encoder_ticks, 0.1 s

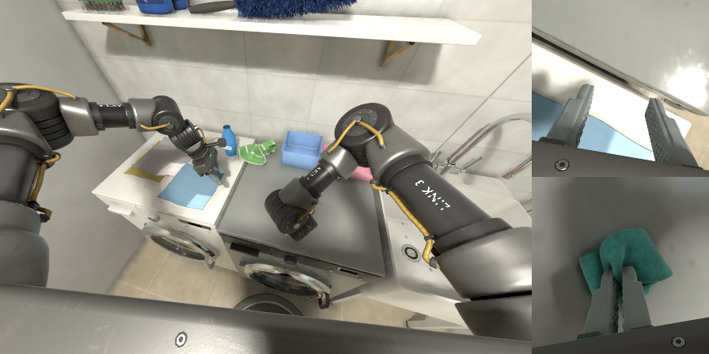R joints 91 -10 -131 116 -81 -39 172, 456 -88 339, 55 -12 -83, 63 -58 51, 6. L joints 96 39 -113 96 -53 12 64, 555 222 421, 3 -34 -94, -100 -9 0, 50. Torso joints 806. Base. Head 5 50. Camera 127 7 947, 64 6 -77, 9 -100 0
3078,1933,554,3366,1128,1604,4006,6,3146,2488,767,3140,1443,2187,2777,50,806,0,0,2048,2106,2616

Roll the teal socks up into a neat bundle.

3090,1935,555,3374,1131,1611,4007,21,3152,2489,769,3143,1438,2191,2780,50,800,0,0,2048,2106,2616
